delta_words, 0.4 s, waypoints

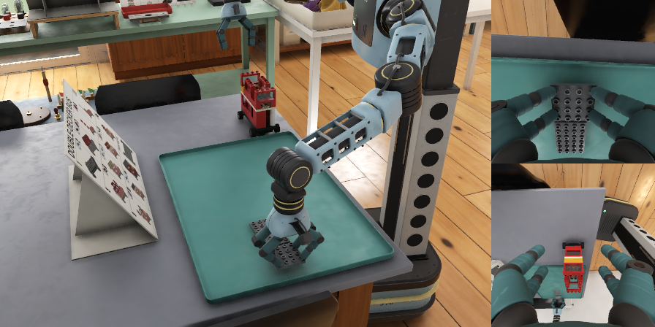R -44 539 1659, 10 94 -33, 96 0 30, 79, tips 19 -48 131, 19 48 131, -19 48 131, -19 -48 131. L 66 722 795, -1 100 0, -94 0 -34, 42, tips 19 29 114, 19 -29 114, -19 -29 114, -19 29 114. Base. Camera 1510, -2 52 85, 100 3 0

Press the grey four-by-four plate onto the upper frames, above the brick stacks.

R right 0 open 1t500500500i500500500m500500500r500500500 L up 13 near 1 tipaway 0 close 15t500495498i500508497m500508497r500491496 B500500500
